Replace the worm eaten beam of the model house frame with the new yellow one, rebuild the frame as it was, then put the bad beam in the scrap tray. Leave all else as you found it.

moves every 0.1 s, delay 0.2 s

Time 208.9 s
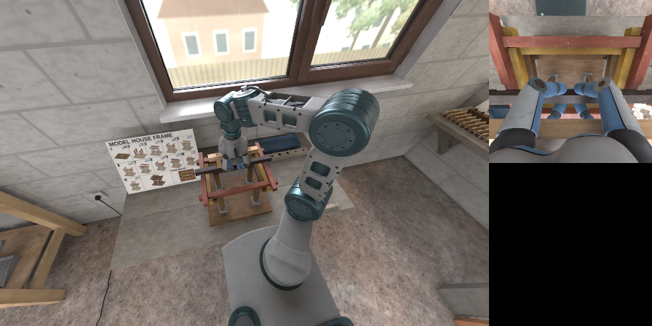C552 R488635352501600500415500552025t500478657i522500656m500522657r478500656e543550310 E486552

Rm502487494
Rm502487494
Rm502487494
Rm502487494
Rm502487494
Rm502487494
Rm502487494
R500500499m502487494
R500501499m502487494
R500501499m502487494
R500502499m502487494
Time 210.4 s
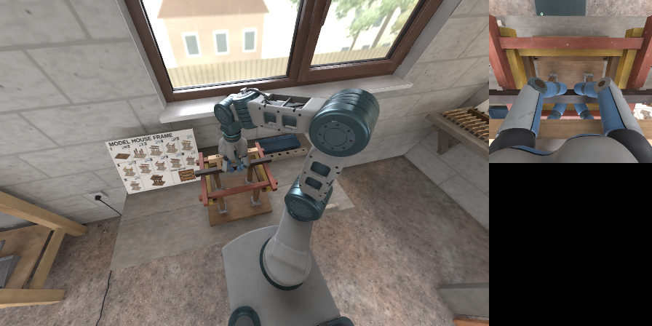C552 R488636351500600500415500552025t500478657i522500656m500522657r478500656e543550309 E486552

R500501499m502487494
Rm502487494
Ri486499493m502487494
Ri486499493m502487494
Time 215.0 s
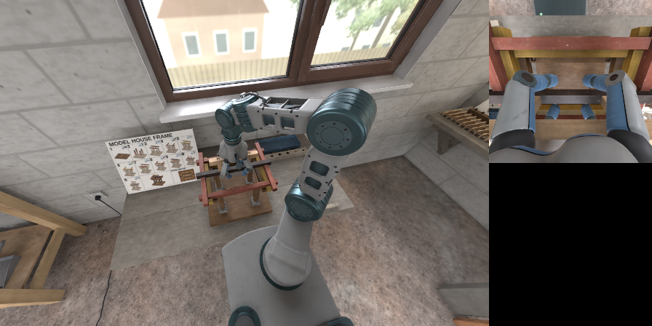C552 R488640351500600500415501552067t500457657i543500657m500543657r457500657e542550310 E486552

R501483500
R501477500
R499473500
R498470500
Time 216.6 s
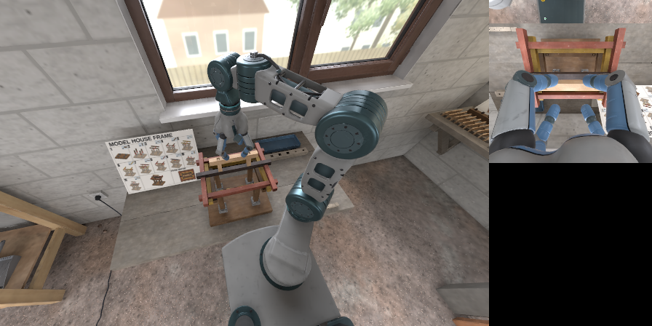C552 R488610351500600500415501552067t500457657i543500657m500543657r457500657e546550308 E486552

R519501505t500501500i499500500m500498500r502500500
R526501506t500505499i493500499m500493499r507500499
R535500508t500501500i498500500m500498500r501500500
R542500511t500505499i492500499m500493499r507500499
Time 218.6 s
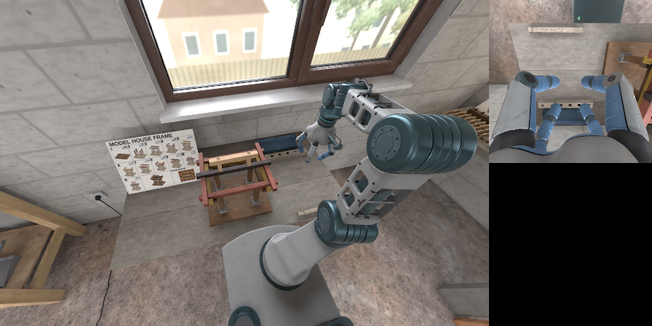C552 R573639365500600499415500552060t500460657i540500657m500539657r461500657e568551297 E486552

R529544487
R526543481
R520541473
R514539466501501499500
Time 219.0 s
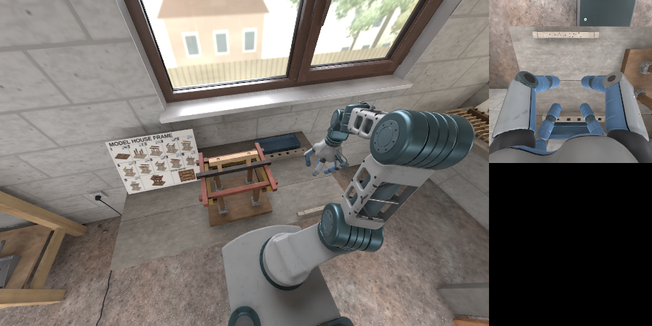C552 R585658359500600499415500552060t500460657i540500657m500539657r461500657e573553301 E486552

R510537463
R509536463
R509536466
R508536469e514511503
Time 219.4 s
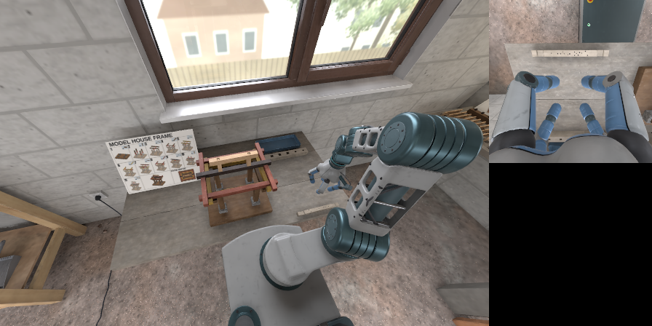C552 R591674345500600500415500553060t500460657i540500657m500539657r461500657e577554300 E486552

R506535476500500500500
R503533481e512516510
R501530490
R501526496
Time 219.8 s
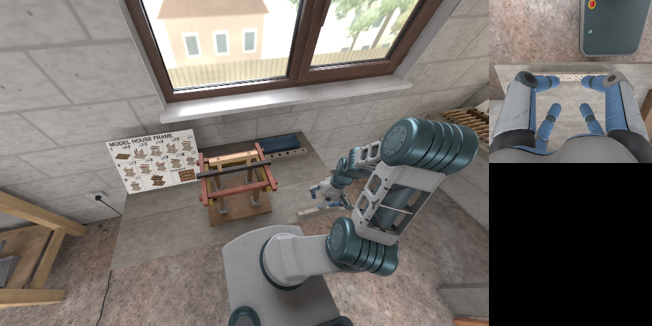C552 R593690334500600500415500553060t500460657i540500657m500539657r461500657e582560304 E486552

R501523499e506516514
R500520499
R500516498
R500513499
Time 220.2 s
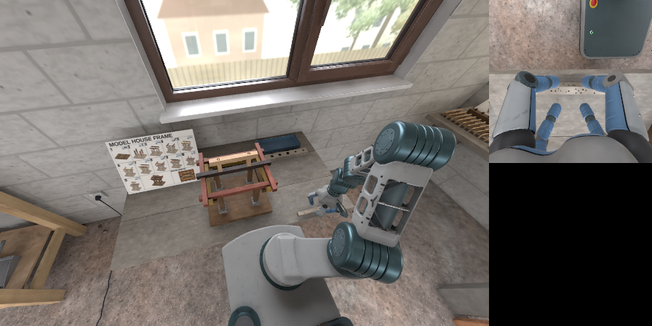C552 R594700332500600500415500553060t500460657i540500657m500539657r461500657e585567310 E486552

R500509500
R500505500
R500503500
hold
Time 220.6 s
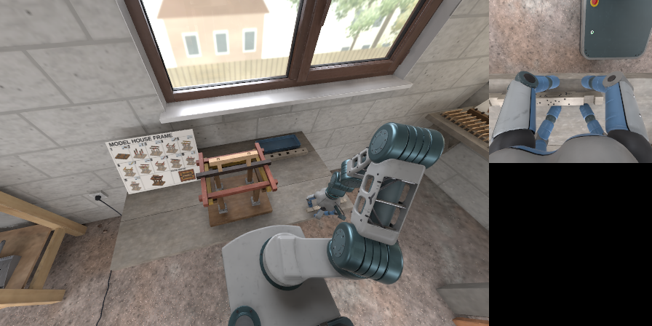C552 R594704332500600500415500553060t500460657i540500657m500539657r461500657e587570313 E486552

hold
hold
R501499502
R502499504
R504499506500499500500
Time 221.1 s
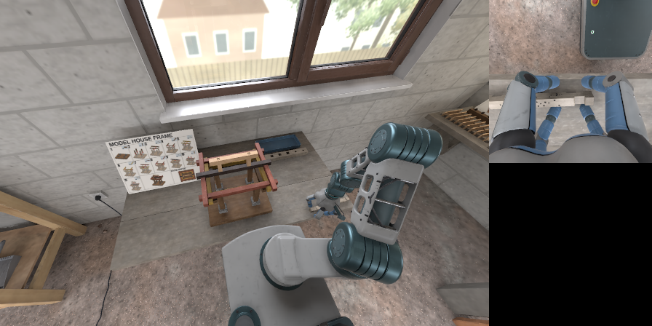C552 R594704332500600500415500553060t500460657i540500657m500539657r461500657e587570313 E486552

R507499507500498500500
R512500507500498500500
R517500506500498500500
R520500505500498500500
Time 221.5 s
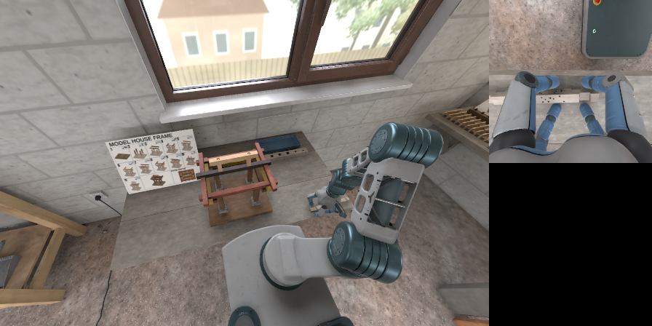C552 R597704335500600500414500551060t500460657i540500657m500539657r461500657e588570314 E486552

R520500505500498500500
R518501505
R517501504
R515500504
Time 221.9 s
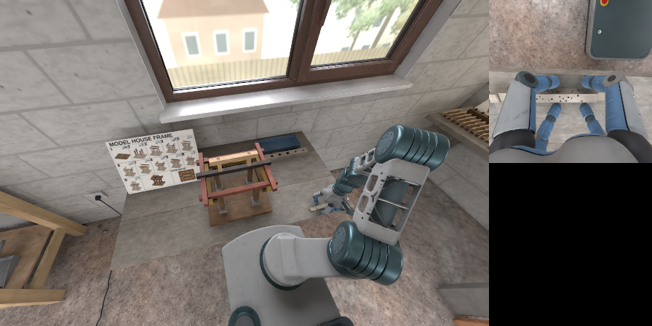C552 R605704337500600500413500549060t500460657i540500657m500539657r461500657e593572313 E486552

R512500503
R508500502
R505500502
hold
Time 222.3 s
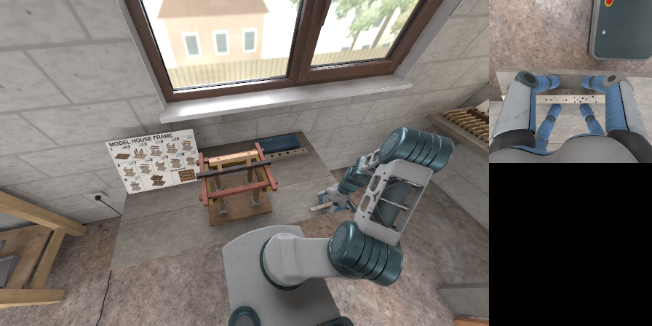C552 R610704339500600500413500549060t500460657i540500657m500539657r461500657e596573313 E486552

hold
hold
Rt500505500i495500500m500495500r505500500
hold
Rt500505500i495500500m500495500r505500500
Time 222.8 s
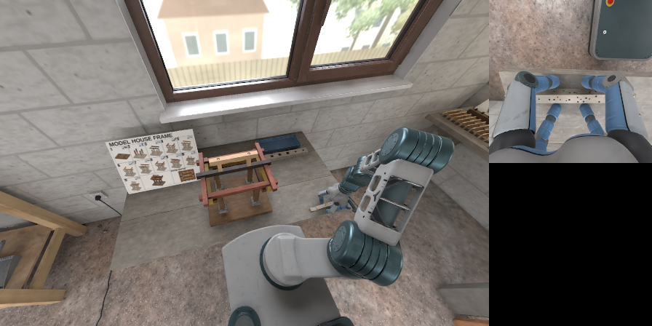C552 R611704339500600500413500549059t500461657i539500657m500539658r461500657e596573313 E486552

Rt500505500i495500500m500495500r505500500
Rt500505500i495500500m500495500r505500500
Rt500505500i495500500m500495500r505500500
Rt500505500i495500500m500495500r505500500
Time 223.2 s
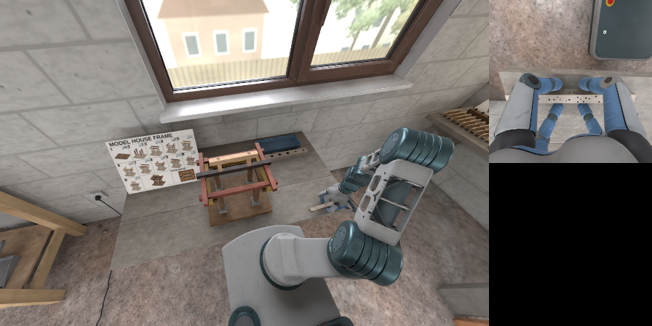C552 R611704339500600500413500549045t500468657i532500657m500532657r468500657e596573313 E486552

Rt500505500i495500500m500495500r505500500
Rt500505500i495500500m500495500r505500500
Rt500505500i495500500m500495500r505500500
Rt500505500i495500500m500495500r505500500
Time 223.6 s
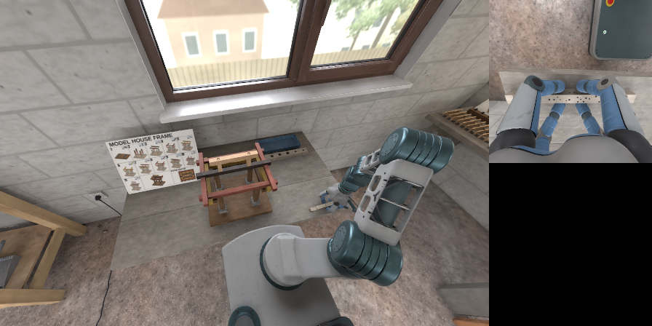C552 R611704339500600500413500549033t500474657i527500657m500526658r473500657e596573313 E486552

Rt500499500i495500500m500499500r500500499
Rt500502498i497500498m500496498r504500498
Rt500506497i492500496m500491496r509500496
Rt500510496i488500494m500486494r514500494
Ri488500494r514500494
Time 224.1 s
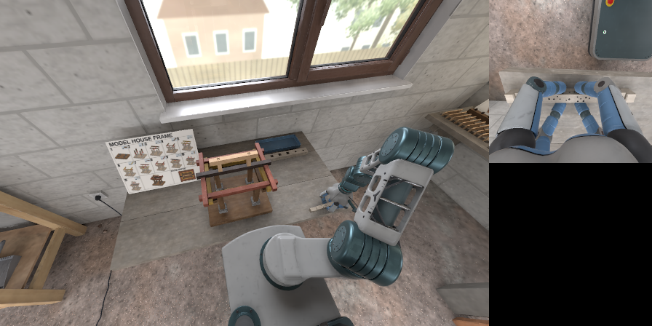C552 R611704339500600500413500549028t500477657i523500657m500524657r476500657e596573313 E486552

Rm500487494
R500499500i488500495
hold
R500498501
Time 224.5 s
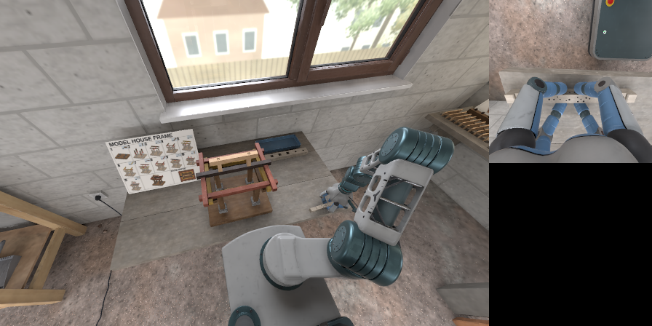C552 R611704339500600500413500549026t500478657i522500657m500523657r477500657e596573313 E486552

R500497501
R500495500
R500493499
R500492500
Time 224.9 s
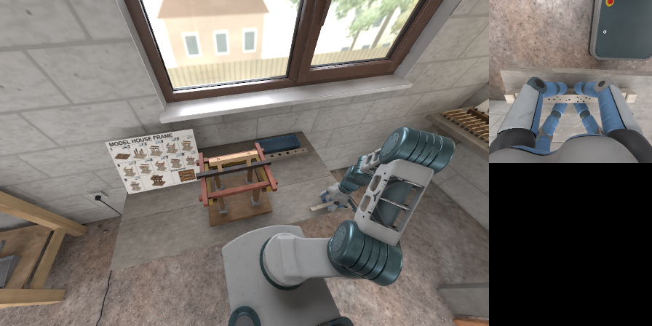C552 R611703339500600500413500549026t500478657i522500657m500523657r477500657e595573312 E486552

R499490501
R499489501
R498490502
R497491504
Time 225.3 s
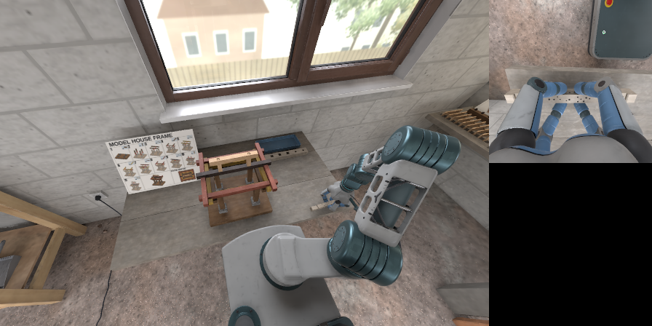C552 R611699339500600500413500549026t500478657i522500657m500523657r477500657e594570310 E486552

R496488507
R494484510
R489483518
R483485526
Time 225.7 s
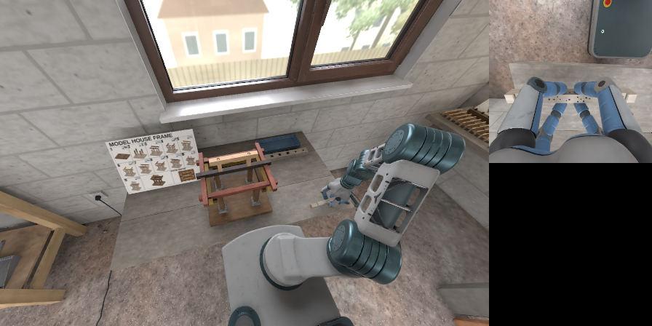C552 R609694342500600500413500549026t500478657i522500657m500523657r477500657e591567309 E486552

R479489535501500501500
R477493542503500501500e487503516
R475495545503501501500
R474495545503501501500
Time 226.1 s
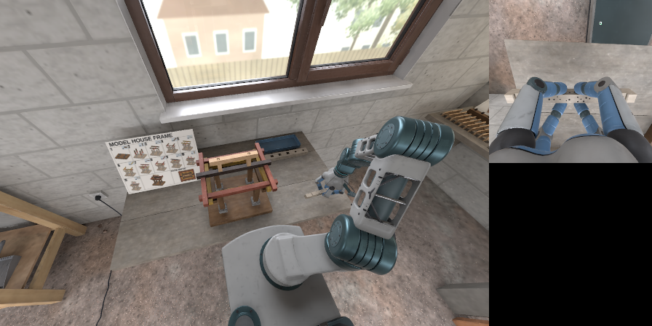C552 R601689356500600502413499549026t500478657i522500657m500523657r477500657e586566314 E486552

R475496544503500501500
R477498542503500501500
R479496543503501500500
R478495543503501500500
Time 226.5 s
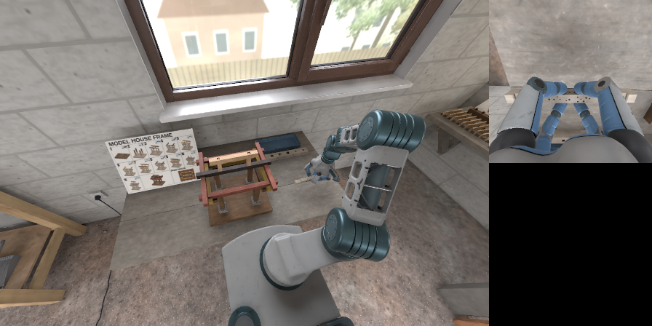C552 R590687375498600506413496549026t500478657i522500657m500523657r477500657e580568324 E486552

R477495542504500501500
R476497540504500501500
R476497540503501501500e488511520
R475497542503501501500
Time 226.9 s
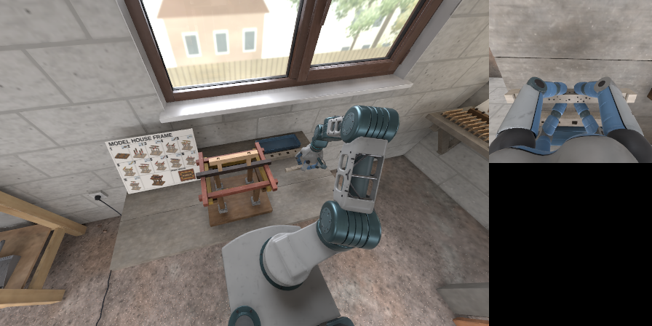C552 R581685393498599510414493550026t500478657i522500657m500523657r477500657e575571334 E486552

R476498543504501501500
R477500545
R479501545503500500500
R481501544504500501500
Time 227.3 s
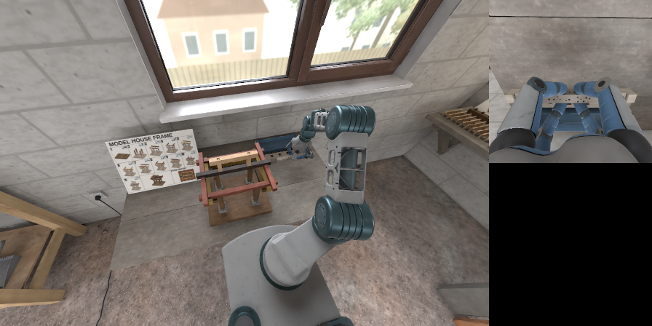C552 R571685411496599514414490551026t500478657i522500657m500523657r477500657e569577345 E486552

R483502544504501501500
R484503545504501500500
R485505542503500500500
R487505537e490527521
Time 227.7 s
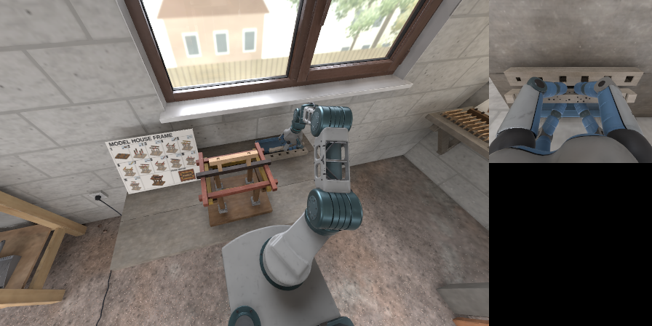C552 R563686430496598518415487551026t500478657i522500657m500523657r477500657e563586356 E486552

R491506531502500500500
R493508526
R495509520
R496509515
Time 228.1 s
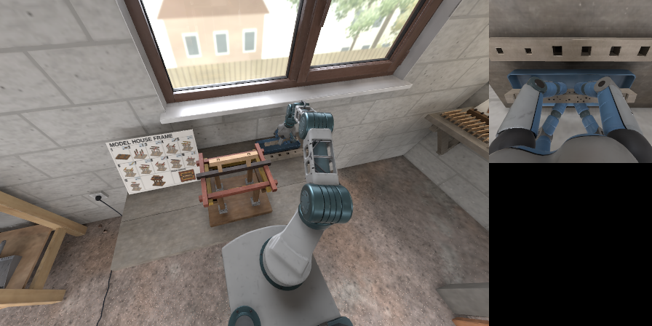C552 R559689444495598519415486551026t500478657i522500657m500523657r477500657e559598365 E486552

R498507509
R498504505
hold
R500501501
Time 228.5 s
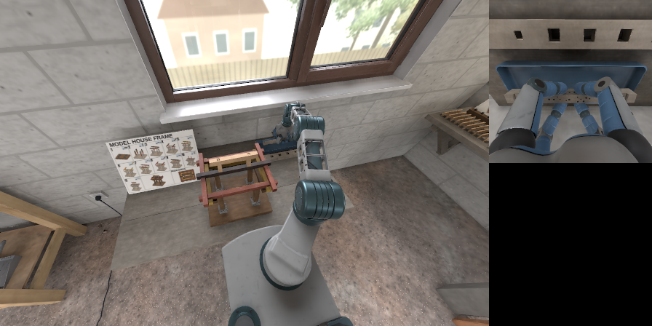C552 R557692449495598520415486550026t500478657i522500657m500523657r477500657e557603368 E486552

R500500500
R500500500
hold
hold
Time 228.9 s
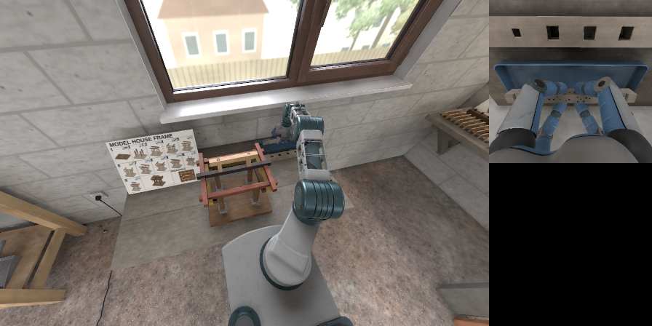C552 R557692449496598520415486550026t500478657i522500657m500523657r477500657e557603368 E486552

R499501501
R499503501
R499506502
R499508504i488499495m499487494r512499495
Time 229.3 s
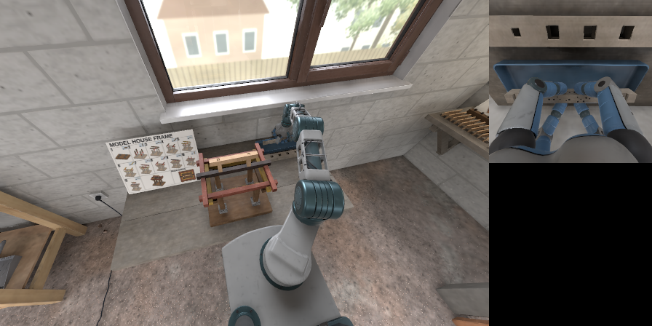C552 R557693449496598520415486551026t500478657i522500657m500523657r477500657e557604369 E486552

R498509505
R499511504
R499511503
R500511502
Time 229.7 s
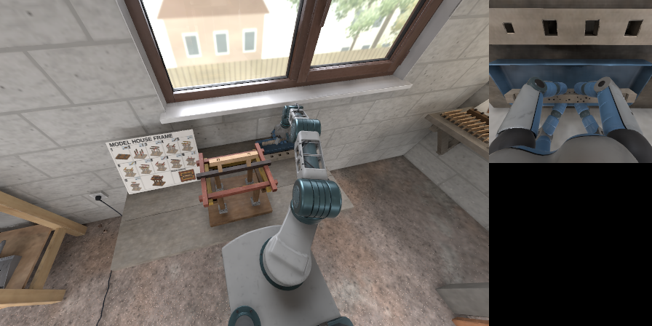C552 R557697451495598520415486550026t500478657i522500657m500523657r477500657e556608370 E486552

R499510502
R499508502
R499507501
R500505501
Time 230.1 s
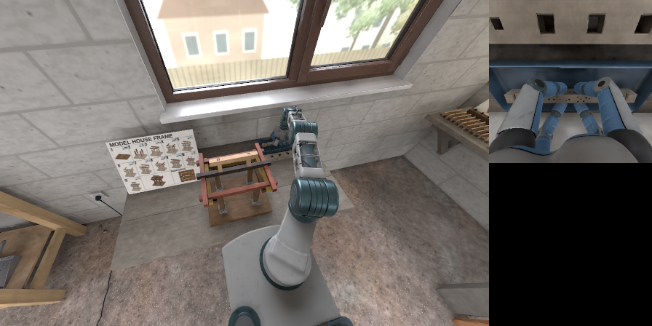C552 R556701452495598520415486551026t500478657i522500657m500523657r477500657e555612371 E486552

R500503500
R499502499
Rt500507497i488499494m499487494r512499495
hold
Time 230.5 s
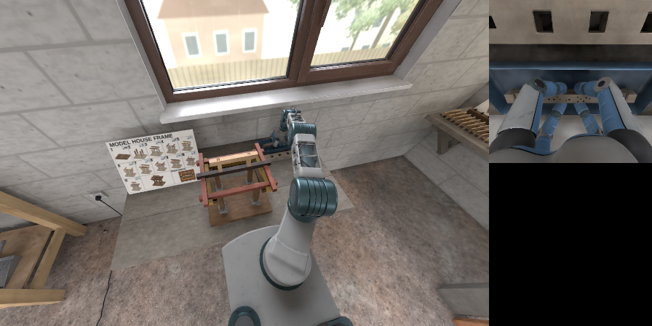C552 R556703452496598520415486550026t500478657i522500657m500523657r477500657e555613372 E486552

hold
Rt500503499i494499498m499493497r506499498
Rt500501500i500500501m500499500r500500499
Rt500498500i502500500m500502500r498500500
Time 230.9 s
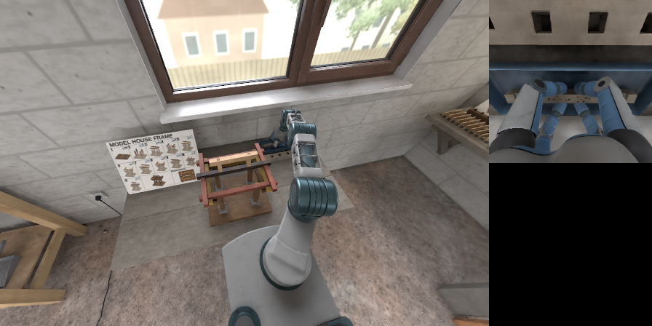C552 R556703452496598520415486551026t500478657i522500657m500523657r477500657e555613372 E486552

R500500500t500496500i504500500m500504500r496500500
Rt500490500i509500500m500510500r491500500
Rt500489500i511500500m500511500r490500500
Rt500493500i507500500m500507500r494500500
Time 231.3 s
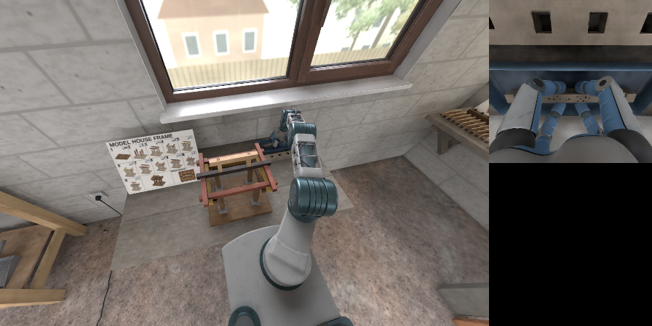C552 R556703452496598520415486551036t500473657i527500657m500528657r472500657e555613372 E486552

Rt500498500i503500500m500502500
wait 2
R500498500
R501495500
R501491499
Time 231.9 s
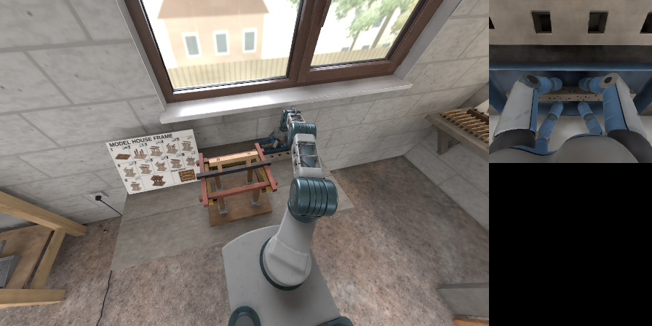C552 R556703452496598520415486551049t500466657i534500657m500534657r466500657e555613372 E486552

R501487497
R501482495
R502479494
R502476492
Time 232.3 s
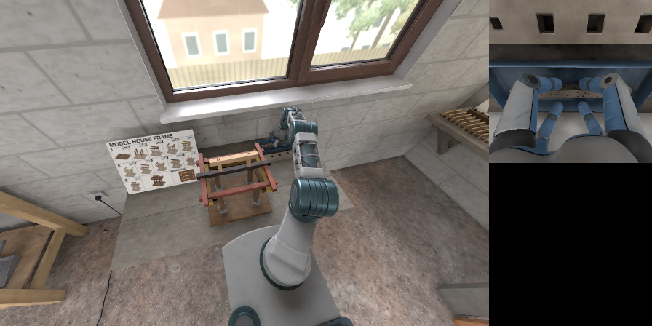C552 R557699451496598520415486550049t500466657i534500657m500534657r466500657e556608370 E486552

R502475491e506481490
R502479493
R502485495
R501492498
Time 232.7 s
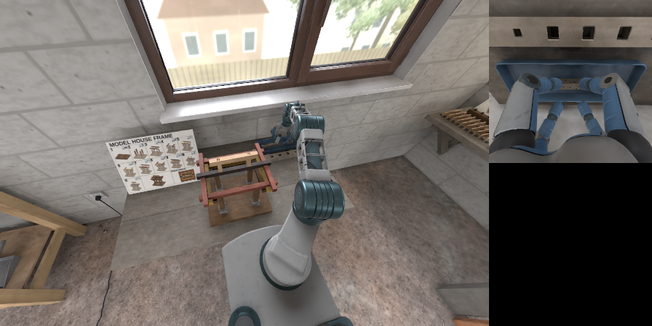C552 R557688448496598521415486551049t500466657i534500657m500534657r466500657e558599367 E486552

hold
hold
hold
hold
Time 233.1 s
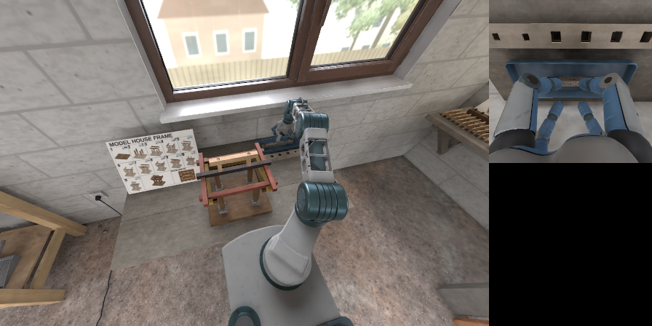C552 R558686447496598520415486551049t500466657i534500657m500534657r466500657e558598366 E486552

R501498498t500487500i512500500m500513500r487500500
R502496495t500475500i524500500m500525500r476500500
R505491489499501500500t500467500i534500500m500534500r466500500
R507487484t500467500i538500500m500538500r462500500
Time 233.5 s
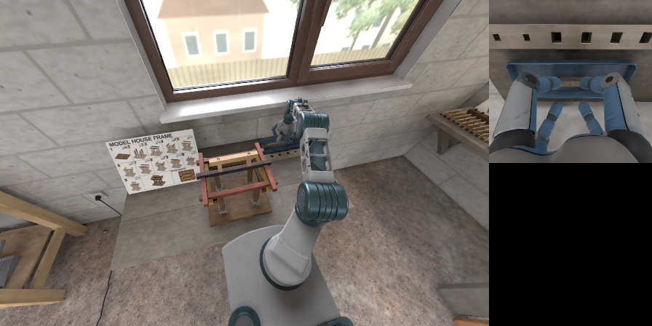C552 R558685446496598520415486550072t500454657i544500658m500545658r455500658e559597365 E486552

R509482480498500500500t500464500i534500501m500534501r466500501
R511478476m500521500
R512477472498500500500i515500499m500515499r485500499
R514478468497500499500
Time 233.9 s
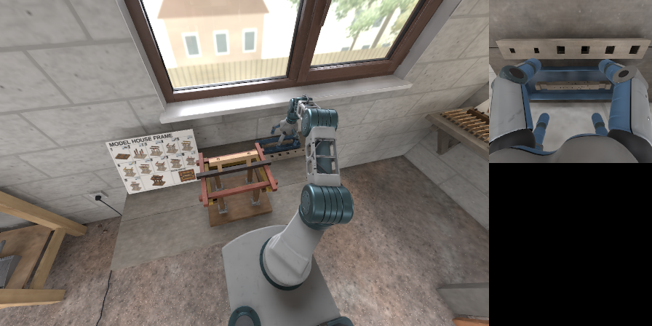C552 R562678438496598519415487551157t500410658i586500659m500586659r414500659e562587358 E486552

R516482467m500505499
R517486467497500500500i502500499
R518489464496500500500
R517491463
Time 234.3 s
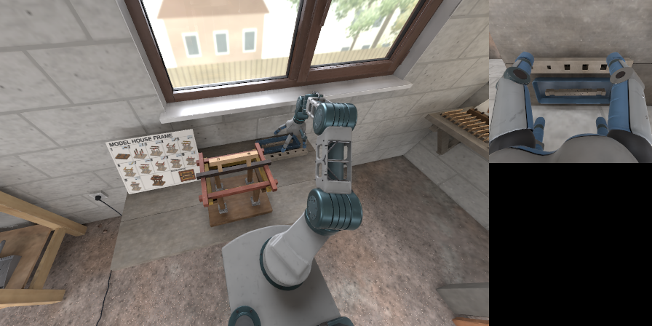C552 R568670424497599516415489552160t500406658i593500658m500593658r407500658e566577348 E486552

R516492464497500500500
R516493466497500500500e510489475
R513494472
R509495478498500499500
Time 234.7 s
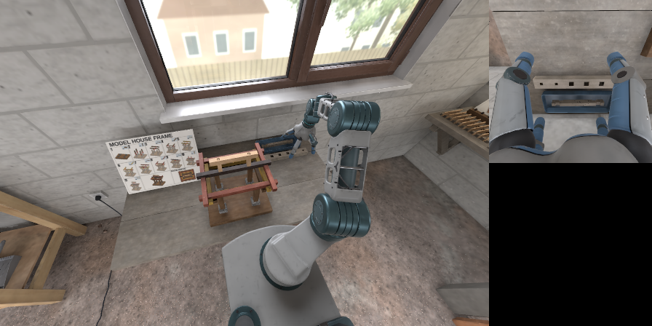C552 R575666409497599512415491552160t500406658i594500657m500594658r407500658e571569337 E486552

R505496486
R503498491
R502499496
hold
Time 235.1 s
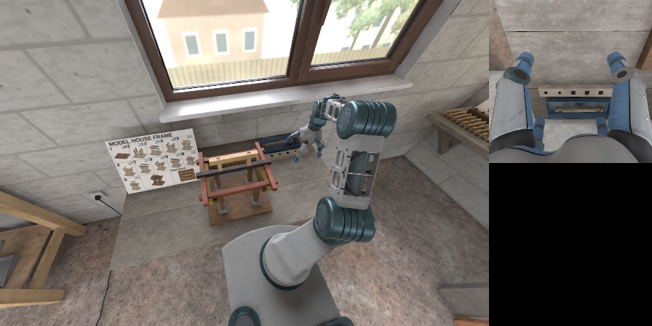C552 R578664402498599511415493552160t500406658i594500657m500594658r407500658e572566331 E486552

hold
hold
hold
hold
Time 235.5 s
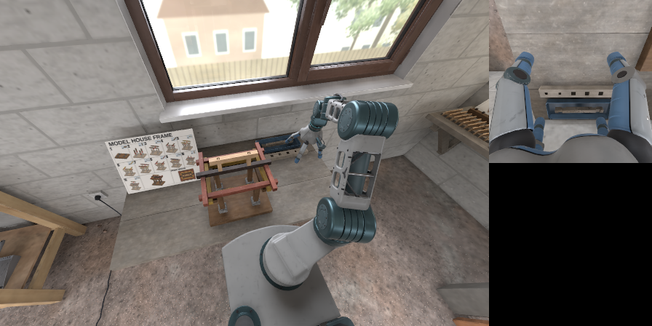C552 R578664401498599511415493552160t500406658i594500657m500594658r407500658e572566331 E486552

hold
hold
hold
hold
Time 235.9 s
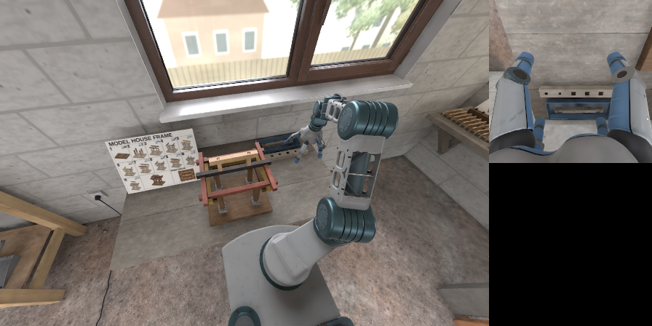C552 R578664401498599511415493552160t500406658i594500657m500594658r407500658e572566331 E486552

hold
hold
hold
hold
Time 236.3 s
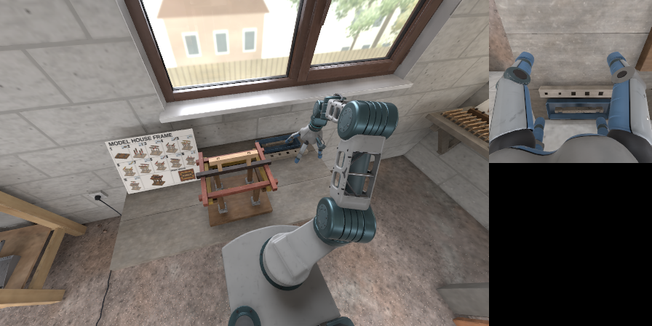C552 R578664401498599511415493552160t500406658i594500657m500594658r407500658e572566331 E486552

done
